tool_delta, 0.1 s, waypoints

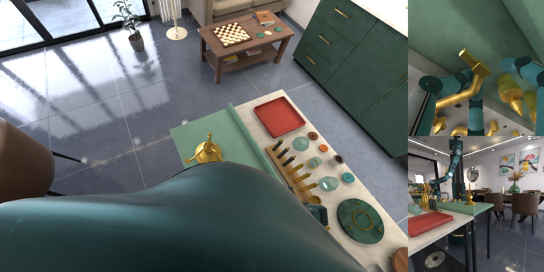R 361 911 44, 7 98 -20, 64 -20 -74, 27, tips 0 -10 152, 38 22 153, -10 6 154. Base. Camera 1700, 0 89 46, 100 0 0

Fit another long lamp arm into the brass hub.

R501501495507504504494t500506498i500500500m502498500 B500500500
